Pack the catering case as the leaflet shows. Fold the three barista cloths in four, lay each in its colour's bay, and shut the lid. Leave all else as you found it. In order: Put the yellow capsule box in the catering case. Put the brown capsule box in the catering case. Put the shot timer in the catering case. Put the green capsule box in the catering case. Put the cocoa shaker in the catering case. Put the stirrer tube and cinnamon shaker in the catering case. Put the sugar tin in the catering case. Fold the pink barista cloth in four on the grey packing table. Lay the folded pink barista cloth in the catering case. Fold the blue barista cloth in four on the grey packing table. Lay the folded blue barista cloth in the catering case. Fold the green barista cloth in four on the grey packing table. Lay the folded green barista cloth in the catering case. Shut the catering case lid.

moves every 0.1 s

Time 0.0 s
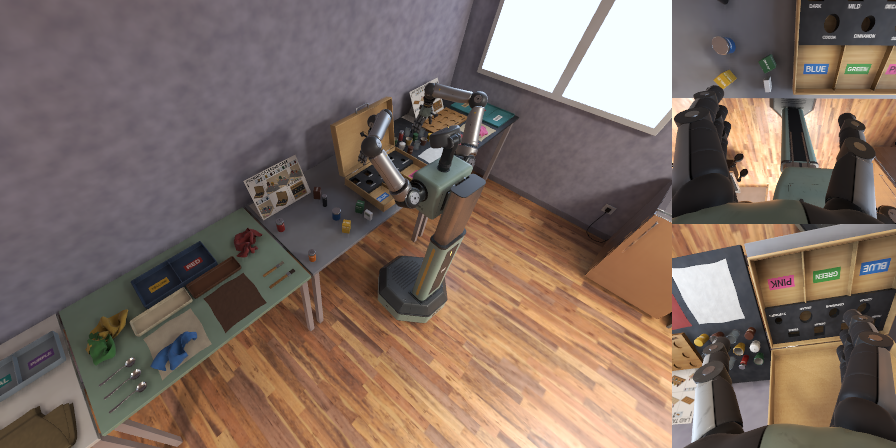C549 R649793722500600500421500438126t500425645i523574647m500574647r477574647e704721669 L553791637500600500579500562126t500576645i523426647m500426647r477426647e543721562

R500499498 L500499498
L499501497500498500500t500499500i500501500m500501500r500501500
L497504494500495501500e500500497
L495508491500491502500t500498500e501498494
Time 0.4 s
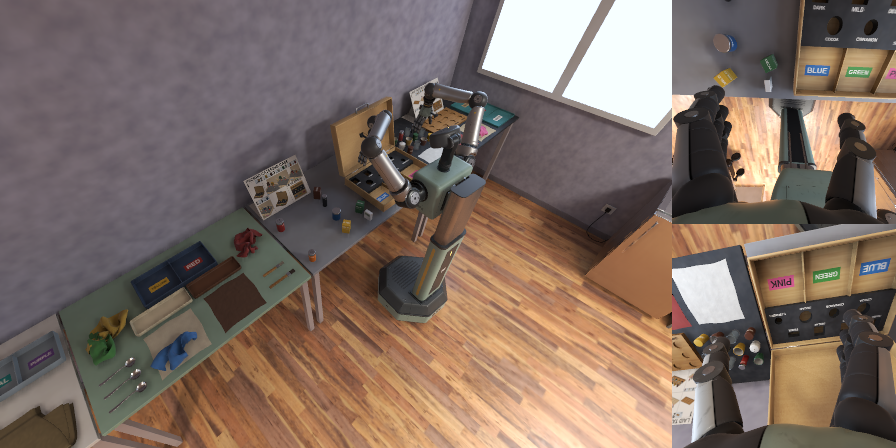C549 R649793722500600500421500438126t500425645i523574647m500574647r477574647e704721669 L552792635499600500575501566126t500575645i523427647m500427647r477427647e543721561

L493510488500486503500t500495502i500503501m500503501r500503501e501497492
L492511486500484504500t500499500i500501500m500501500r500501500e501497491
L491512485499484504500t500495502i500503501m500503501r500503501e501497491
L492512486499484503500t500500499i500501499m500501499r500501499e499499493
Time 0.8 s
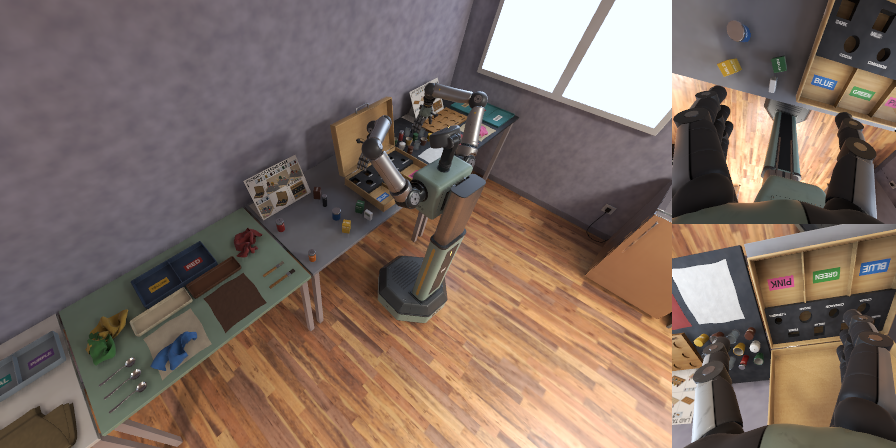C549 R649793722500600500421500438126t500425645i523574647m500574647r477574647e704721669 L549797630494600498557505582125t500572646i523429647m500429647r477429647e544719557

L493512486499484503500t500498500i500501500m500501500r500501500e499500494
L493512487500485503500t500491502i500504501m500504501r500504501e498500495
L493512486500485504500t500499499i500502500m500502500r500502500e496502497
L493512486499484504500t500499500i500501500m500501500r500501500e494504499
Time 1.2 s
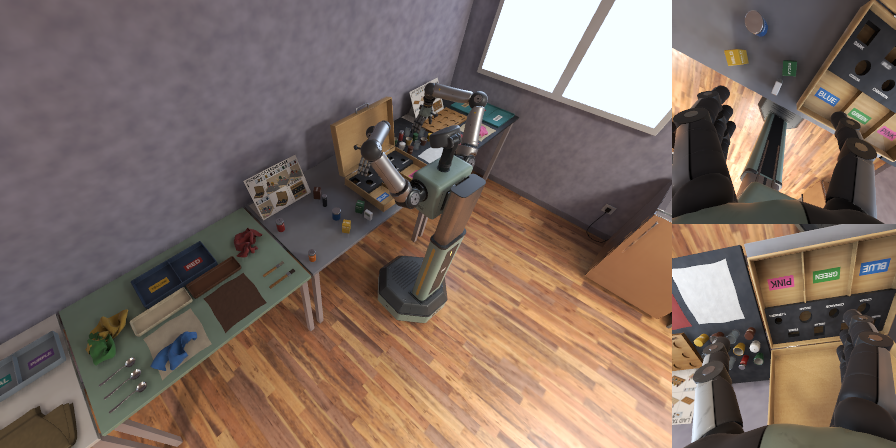C549 R649793722500600500421500438126t500425645i523574647m500574647r477574647e704721670 L545803624490599495536508593117t500567646i523432647m500432647r477432647e543720554

L492512486499484503500t500494502i500504501m500504501r500504501e494505500
L492511486499484503500t500500499i500501499m500501499r500501499
L491512486499484504500t500497500i500501500m500501500r500501500
L492512486500485504500t500491501i500504501m500504501r500504501e496503498
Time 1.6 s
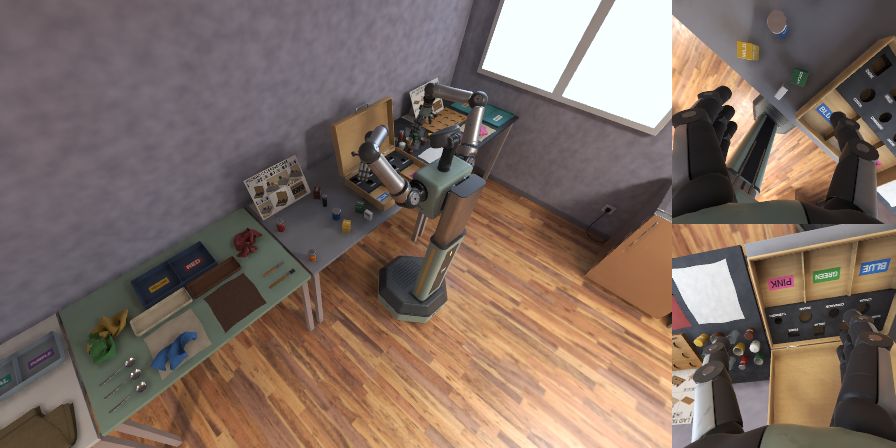C549 R649793722500600500421500438126t500425645i523574647m500574647r477574647e704721670 L542809618486599491512511599114t500565646i523434647m500434647r477434647e540722553

L493512485500485503500t500501498i500501499m500501499r500501499e501499496
L493512485499484503500t500502500i500500499m500500499r500500499e502498498
L492511486499484503500t500495500i500503500m500503500r500503500
L492512487499485504500t500501499i500500499m500500499r500500499
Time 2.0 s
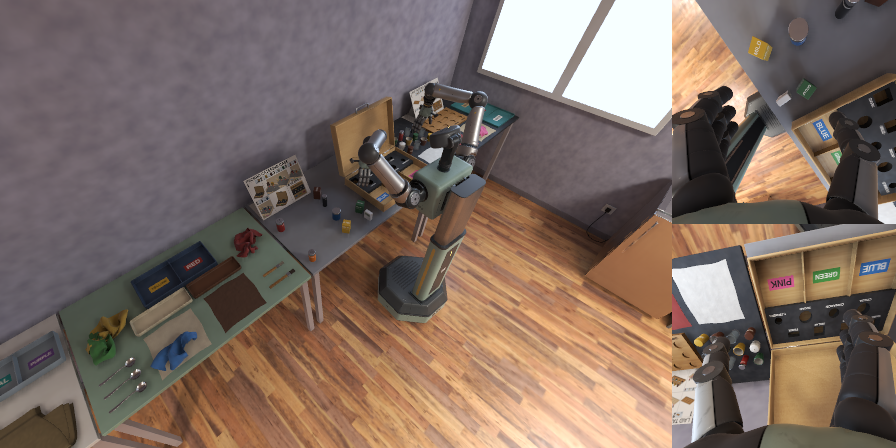C549 R649793722500600500421500438126t500425645i523574647m500574647r477574647e704721669 L538814612485598486488512599109t500563647i523436647m500436647r477436647e539722551

L492513487499485504500t500498499i500502500m500502500r500502500
L492512487500484503500t500493501i500505501m500505501r500505501
L492512487500484503500t500502499i500500499m500500499r500500499
L492512487499485503500t500497500i500503500m500503500r500503500
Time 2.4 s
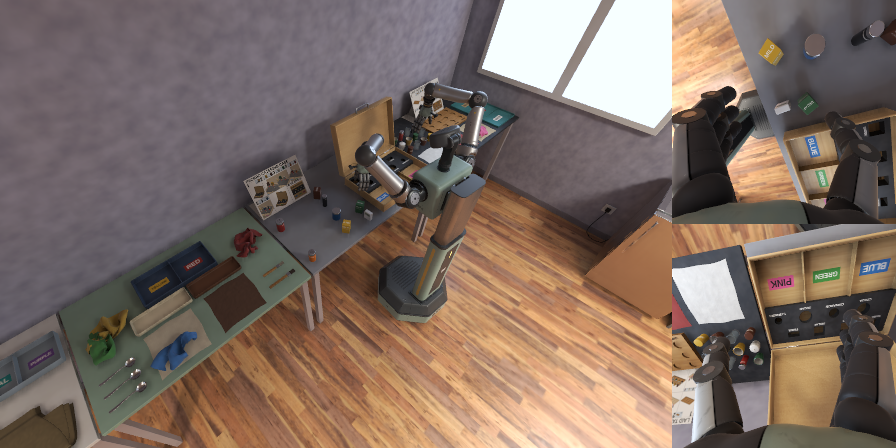C549 R649793722500600500421500438126t500425645i523574647m500574647r477574647e704721670 L535820607484597482464511593104t500560646i523439647m500439647r477439647e536725551

L492512487499485504500t500504498i500500499m500500499r500499499
L492513487499484504500t500500499i500501500m500501500r500501500
L492512486499484503500t500495501i500504501m500504501r500504501e495505501
L492511486500484503500t500500499i500502500m500502500r500502500
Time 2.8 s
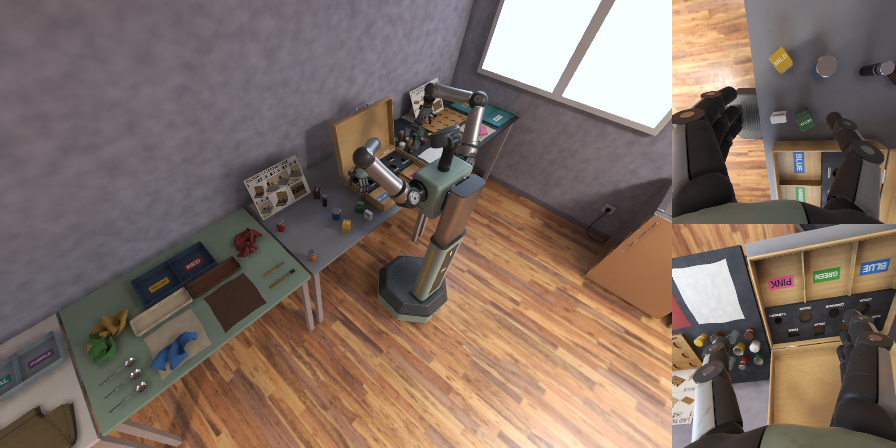C549 R649793722500600500421500438126t500425645i523574647m500574647r477574647e704721669 L531825601484596476442510581101t500560646i523441647m500441647r477441647e533728551

L493512486500485504500t500498500
L494512487499485504500t500492500i500504500m500504500r500504500
L493512487499484503500t500499500i500501500m500501500r500502500
L492512487499484503500t500498500i500502500m500502500
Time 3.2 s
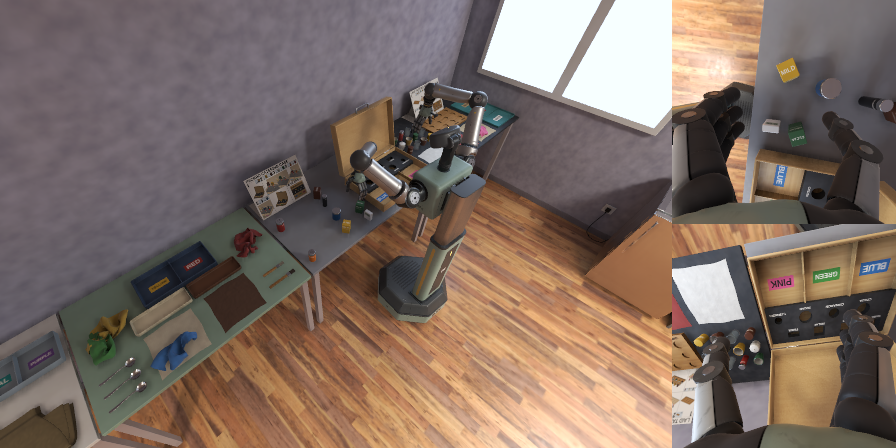C549 R649793722500600500421500438126t500425645i523574647m500574647r477574647e704721670 L528831596485595471424508565095t500556646i523443647m500443647r477443647e530731550

L492511487499485504500t500493500i500505500m500505500r500505500
L491511486500485504500t500500499i500502500m500502500r500502500
R501499499 L491512487500484503500t500498500i500502500m500502500r500502500
L491513487499484503500t500494500i500504500m500504500r500504500e494508500
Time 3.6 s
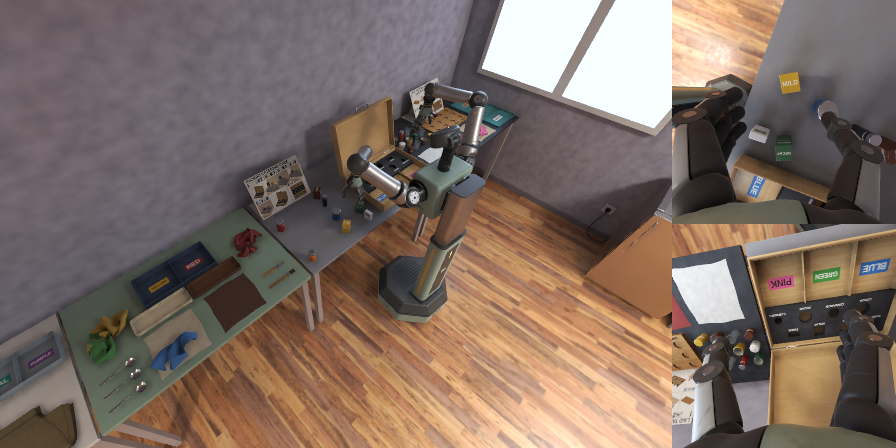C549 R649793722500600500421500438126t500425645i523574647m500574647r477574647e704721670 L524836590488594467410504544091t500554645i523446647m500446647r477446647e526735549

L491513487499484504500t500502500i500501500m500501500r500501500e495507501
L492515488500486504500t500497500i500503500m500503500r500503500
L492520488500488503500t500503500i500499500m500499500r500499500
L492528490500492502500
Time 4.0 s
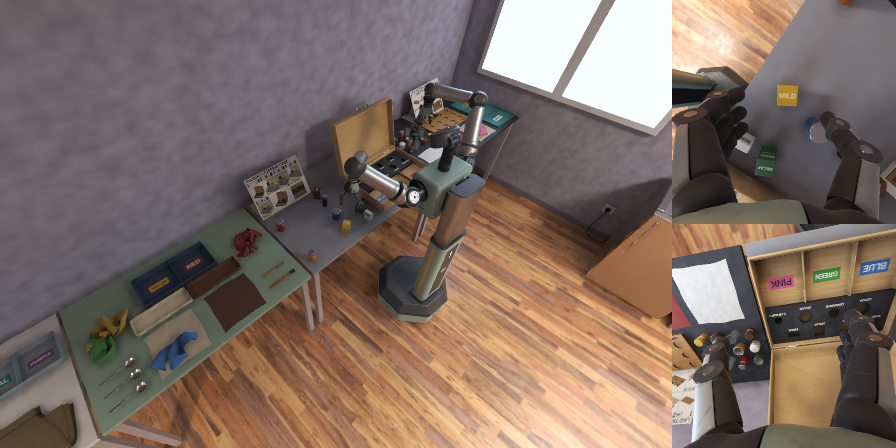C549 R649793722500600500421500438126t500425645i523574647m500574647r477574647e704721669 L520845585490593464403500526087t500553645i523448647m500448647r477448647e523740548

L493534492
L493534493
L493531494500500500500
L496524495e491519504
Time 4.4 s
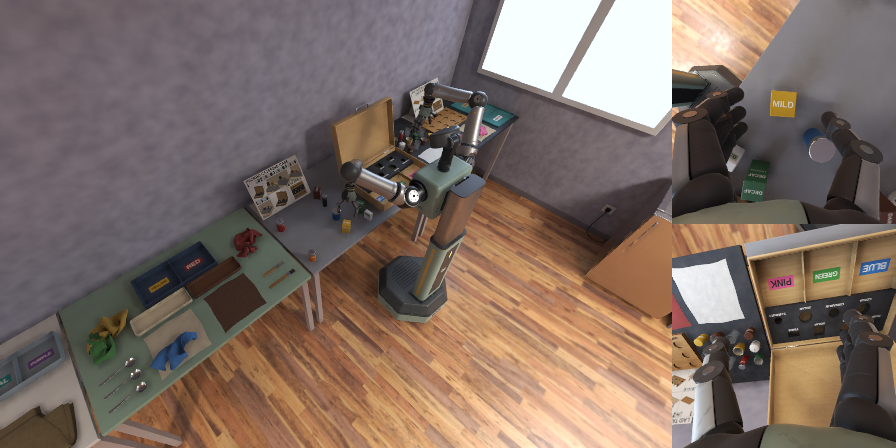C549 R649793722500600500421500438126t500425645i523574647m500574647r477574647e704721669 L517859583491593463403500524089t500554645i523447647m500447647r477447647e518748550

L499516496
L500508498
L501503499
hold
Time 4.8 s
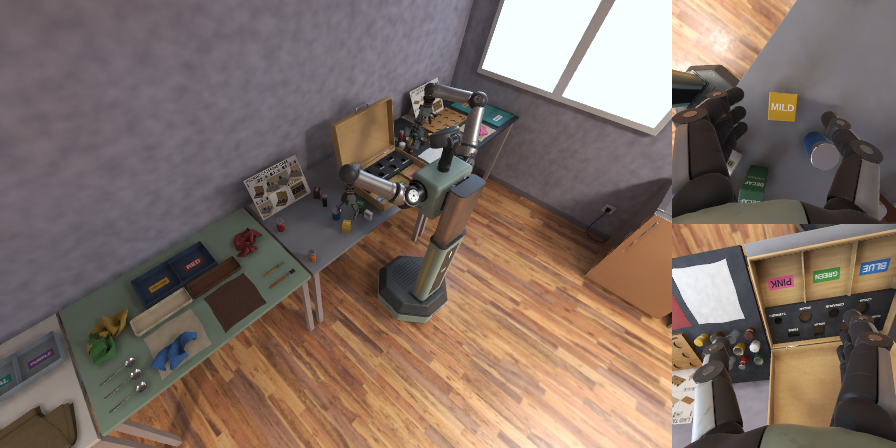C549 R649793722500600500421500438126t500425645i523574647m500574647r477574647e704721669 L517863582491593464403500524089t500554645i523447647m500447647r477447647e516752550

hold
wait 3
L501498499
hold
hold
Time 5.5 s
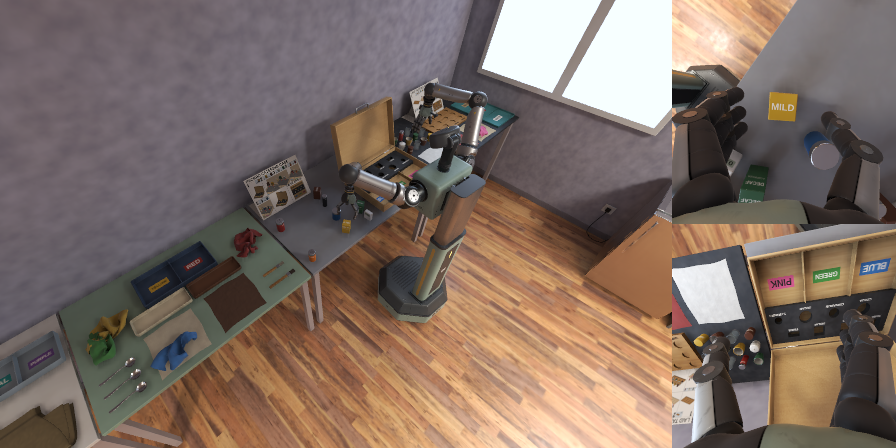C549 R649793722500600500421500438126t500425645i523574647m500574647r477574647e704721669 L517862582491593464403500524089t500554645i523447647m500447647r477447647e517752550

L501500499t500499500
L501505499t500498500
L501512499t500493500i500503500m500503500r500503500
L500520499t500497500
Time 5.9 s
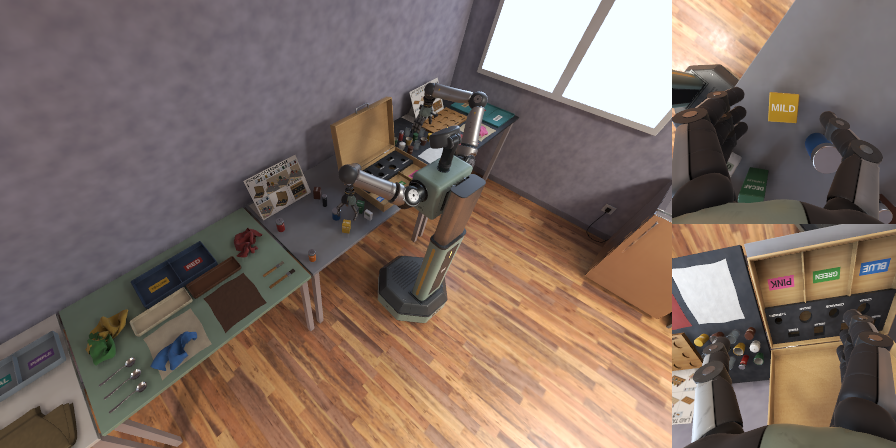C549 R649793722500600500421500438126t500425645i523574647m500574647r477574647e704721669 L517866582491593464403500524085t500551645i523448647m500448647r477448647e516753551

L500525500t500497500i500505500m500505500r500504500
L501528500t500498500i500505500m500505500r500505500
L501527500t500497500i500505500m500505500
L500523500t500498500i500505500m500505500r500505500e494521506
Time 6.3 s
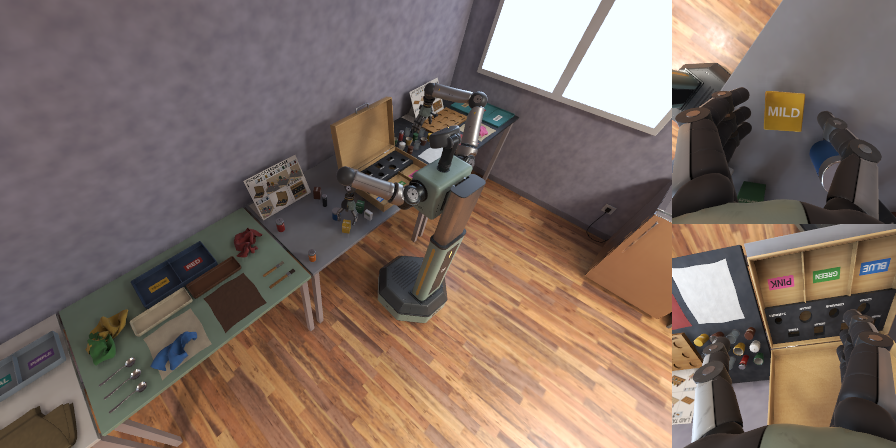C549 R649793722500600500421500438126t500425645i523574647m500574647r477574647e704721669 L517878582491593463403500524078t500549645i523454647m500454647r477453647e514760556

L500519499t500498500i500505500m500505500r500505500e493523501
L500514498t500498500i500505500m500505500r500505500e495516501
L500509498t500497500r500504500
L501505499t500497500i500502500m500502500
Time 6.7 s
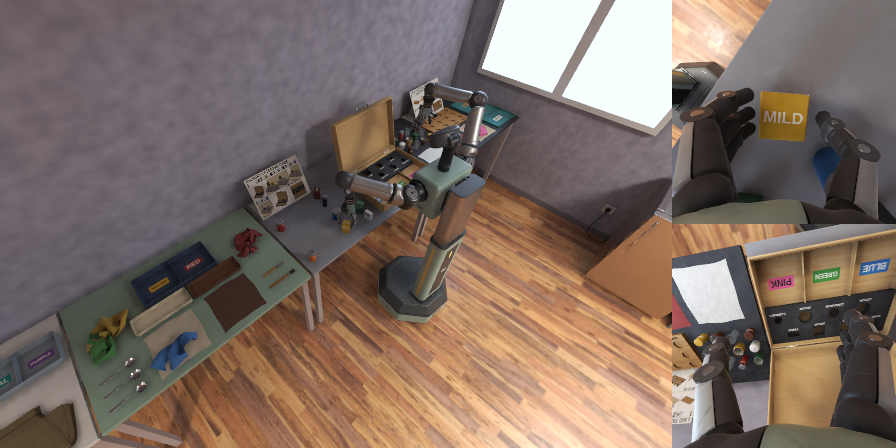C549 R649793722500600500421500438126t500425645i523574647m500574647r477574647e704721670 L516884582491593464403500524071t500547645i523459647m500459647r477458647e512767556

L501501500500501500500t500496500
hold
Lt500499500i500501500m500501500r500501500
Lt500495500i500504500m500504500r500504500
Lt500498500i500503500m500503500r500503500
L501499499t500496500i500505500m500505500r500505500
Lt500495500i500505500m500505500r500505500
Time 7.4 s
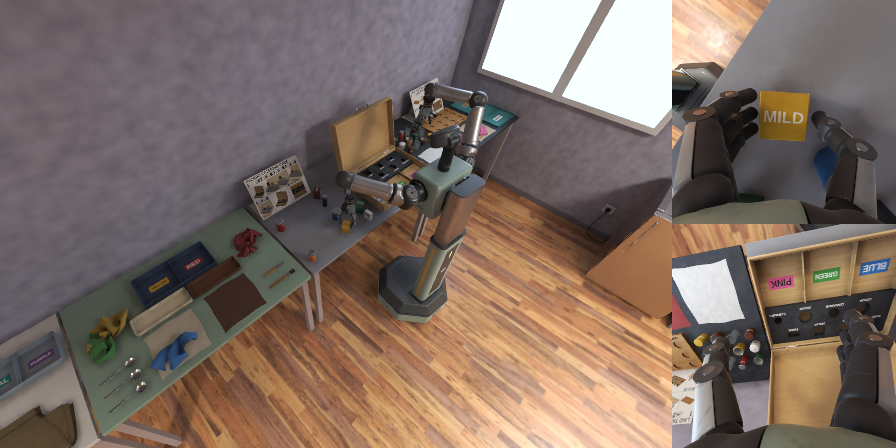C549 R649793722500600500421500438126t500425645i523574647m500574647r477574647e704721670 L516884582491593464403500525063t500542645i523462647m500462647r477462647e512767556

Li500505500m500505500r500505500
Lt500495500i500505500m500505500r500505500
Lt500495500i500505500m500505500r500505500
Lt500495500i500505500m500505500r500505500
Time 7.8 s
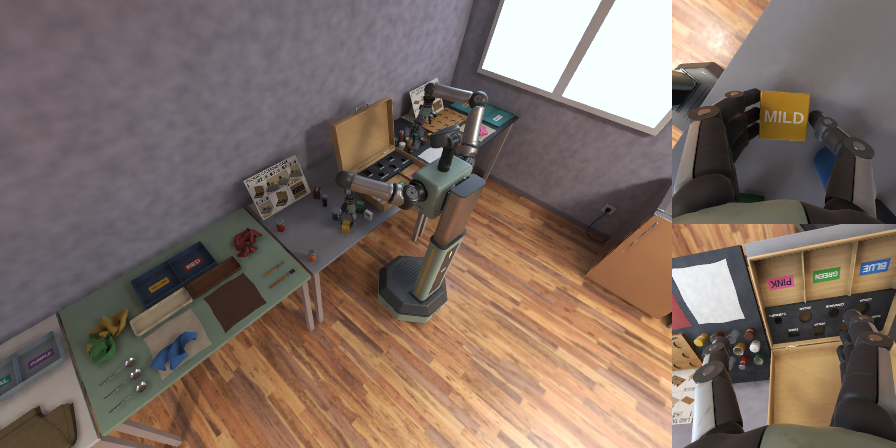C549 R649793722500600500421500438126t500425645i523574647m500574647r477574647e704721670 L517884582491593464403500525053t500538646i523467647m500467647r477467647e512767556

Lt500494500i500505500m500505500r500505500
Lt500494500i500505500m500505500r500506500
Lt500499500i500501500m500501500r500502500
Lt500494498i500503499m500503499r500503499
Lt500489497i500505498m500505498r500505498
Lt500485496i500507498m500507498r500507498
hold
L501498499t500486497i500507499m500507499
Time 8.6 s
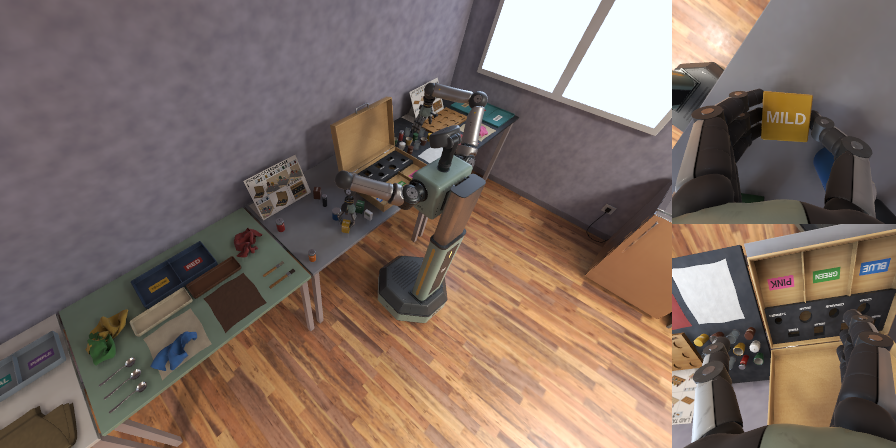C549 R649793722500600500421500438126t500425645i523574647m500574647r477574647e704721670 L517884582491593464403500525045t500533645i523471646m500471646r477471646e512767556

L501490499r500507499
L501480500
L501468500
L499459500
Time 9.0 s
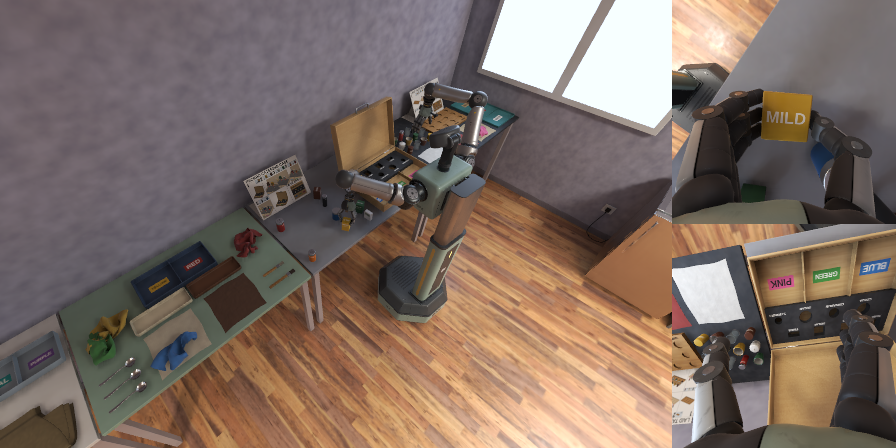C549 R649793722500600500421500438126t500425645i523574647m500574647r477574647e704721670 L516876582490593464403500525045t500533645i523471647m500471647r477471647e512763553

L500456501
L501457502e509476492
L504465506500502500500e511474502
L506473511500506500500e513474512
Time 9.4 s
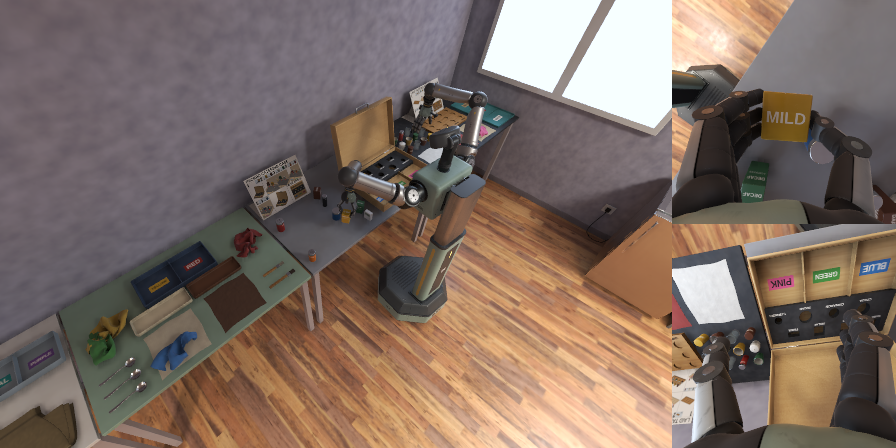C549 R649793722500600500421500438126t500425645i523574647m500574647r477574647e704721669 L517859584490593465403500526045t500533645i523471647m500471647r477471647e516753548

L509483517499511500500e512480521
L510491522499514500500
L511495526500515500500
L511497527500516500500
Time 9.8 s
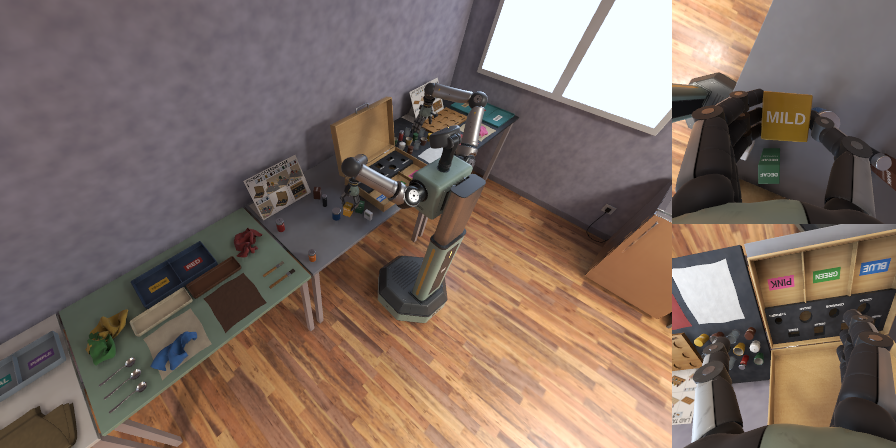C549 R649793722500600500421500438126t500425645i523574647m500574647r477574647e704721669 L520854593483593466410500544045t500533645i523471647m500471647r477471647e520746558

L511499527500517500500
L512499528501517500500
L513499527501516500500
L513498527500516500500e513495526
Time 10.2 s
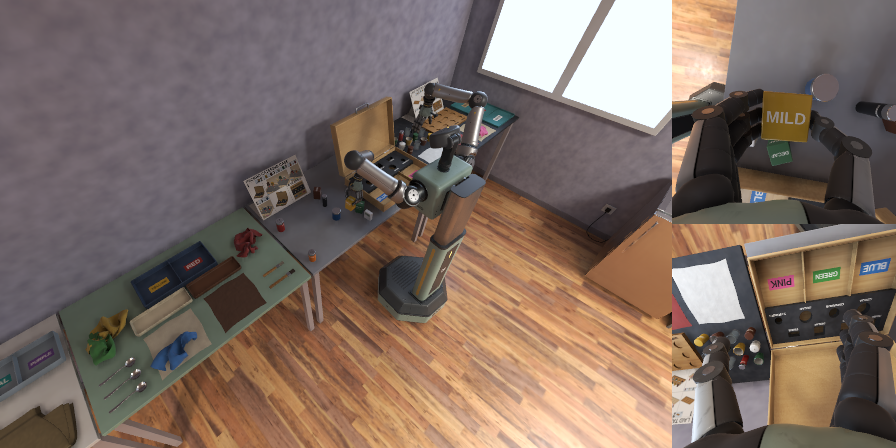C549 R649793722500600500421500438126t500425645i523574647m500574647r477574647e704721669 L525853606475593472424500565045t500533645i523471647m500471647r477471647e524745569

L513499527500517500500e514495525
L512499527501517500500e512497522
L511499526501516500500e512498520
L511497526500516500500
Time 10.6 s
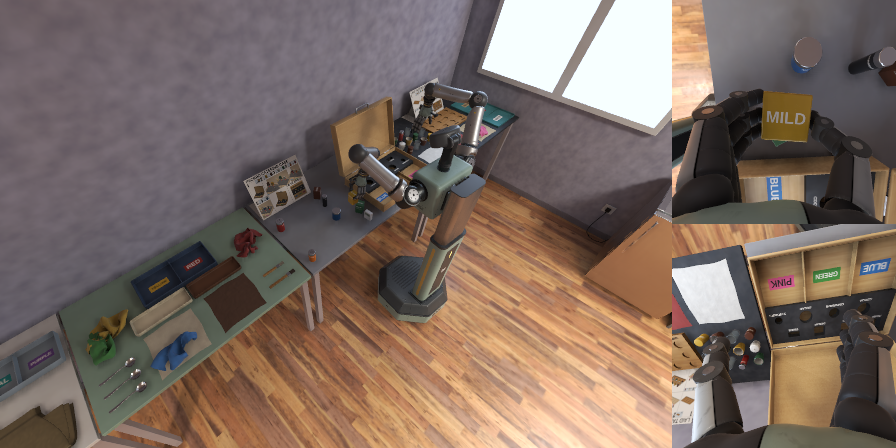C549 R649793722500600500421500438126t500425645i523574647m500574647r477574647e704721669 L530853619469593479443500582045t500533645i523471647m500471647r477471647e530743579

L512497525500516500500
L513498525501516500500
L512498524501516500500
L512497525500517500500
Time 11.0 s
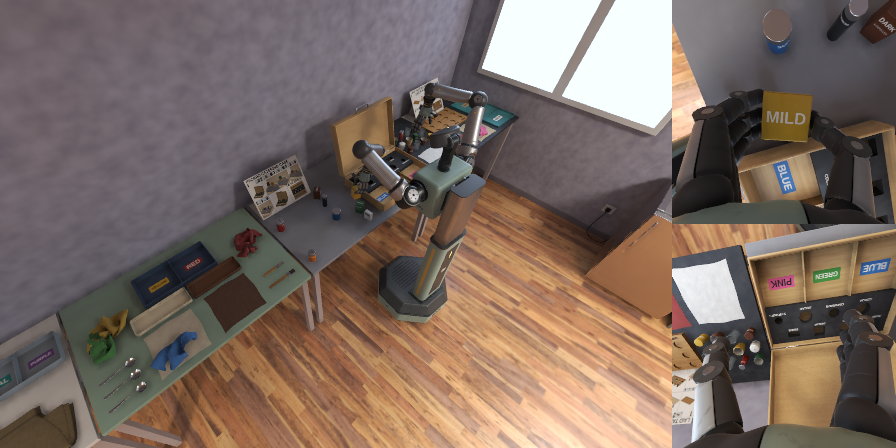C549 R649793722500600500421500438126t500425645i523574647m500574647r477574647e704721669 L535852631465593487465500594045t500533645i523471647m500471647r477471647e535742586

L512497525500517500500
L512498526501516500500
L512499526501516500500
L511499524500516500500
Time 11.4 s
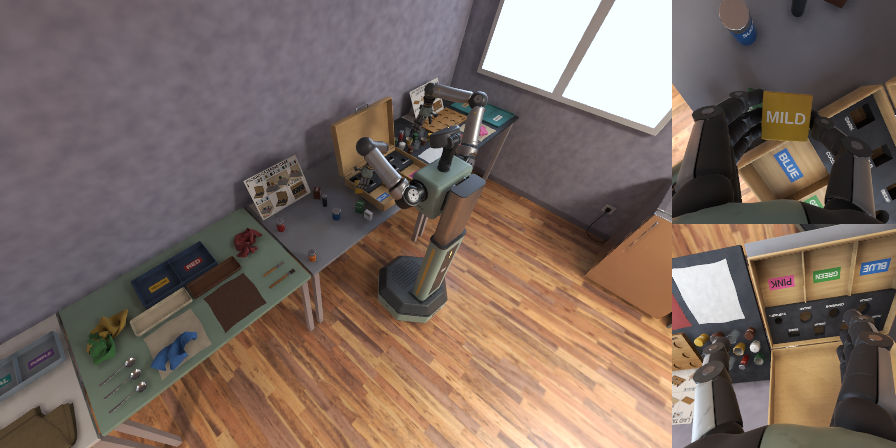C549 R649793722500600500421500438126t500425645i523574647m500574647r477574647e704721669 L540852643462593496490500599045t500533645i523471647m500471647r477471647e540742592

L511499525500517499500
L511498526501517499500
L511498525501516500500
L511498525501516500500
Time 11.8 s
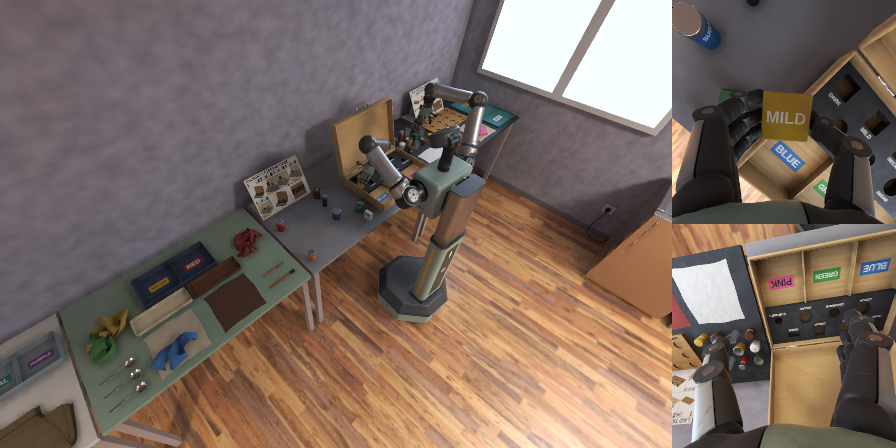C549 R649793722500600500421500438126t500425645i523574647m500574647r477574647e704721669 L544851655463593506515500599045t500533645i523471647m500471647r477471647e544742597

L510498524500516500500
L510498524500516500500
L510498524501516500500
L510498524501517500500
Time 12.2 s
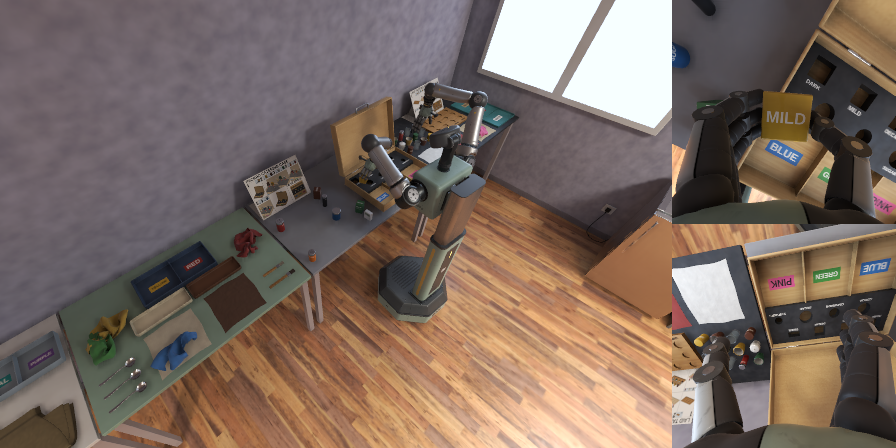C549 R649793722500600500421500438126t500425645i523574647m500574647r477574647e704721669 L549851667466593514539500592045t500533645i523471647m500471647r477471647e547743600

L510498525501517500500
L510498526501517500500
L511498526500516500500
L512499526500516500500
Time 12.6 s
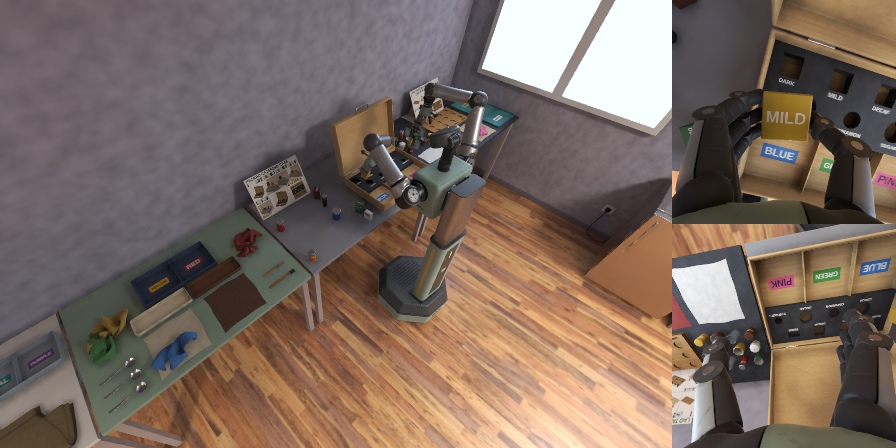C549 R649793722500600500421500438126t500425645i523574647m500574647r477574647e704721669 L553851679470593522560500580045t500533645i523471647m500471647r477471647e550744604

L511501528501515500500
L508504531501513500500
L507507535
L507508539501502500500e516530526
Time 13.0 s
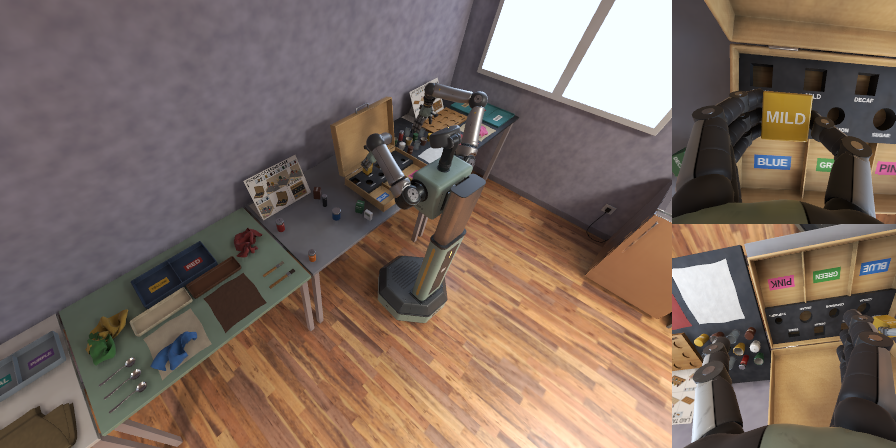C549 R649793722500600500421500438126t500425645i523574647m500574647r477574647e704721669 L557853694475593528574500568045t500533645i523471647m500471647r477471647e556749611

L507512540e516538527
L505515539e519543527
L505518535e522546525
L504521528e523546521
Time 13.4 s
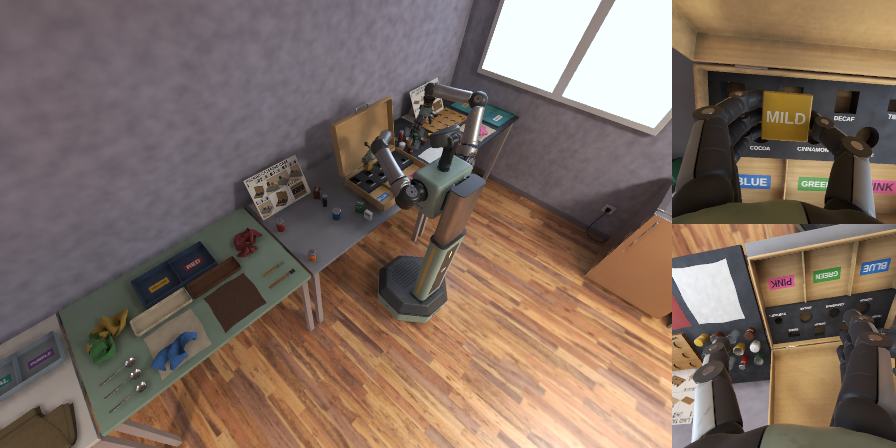C549 R649793722500600500421500438126t500425645i523574647m500574647r477574647e704721669 L560859712475593527574500567045t500533645i523471647m500471647r477471647e564767622

L502523515e516538514
L501524504
L500520499
L500514498
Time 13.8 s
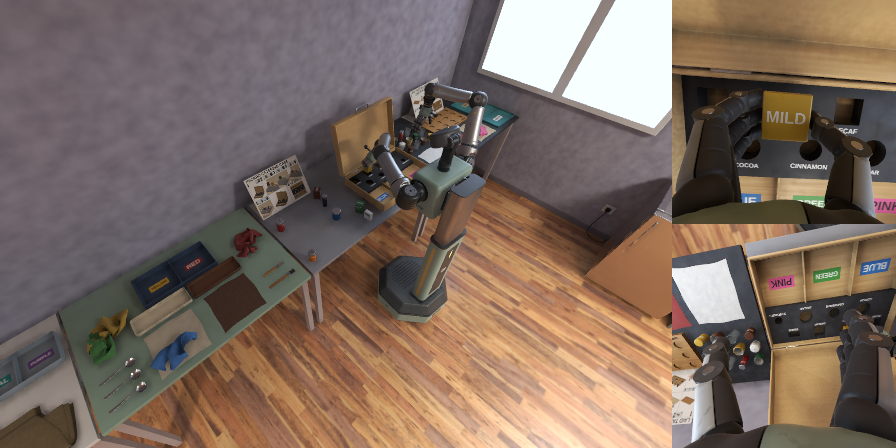C549 R649793722500600500421500438126t500425645i523574647m500574647r477574647e704721669 L560870716475593528574500567045t500533645i523471647m500471647r477471647e568779626

L500506498
L500501498500500500500
hold
L500499498
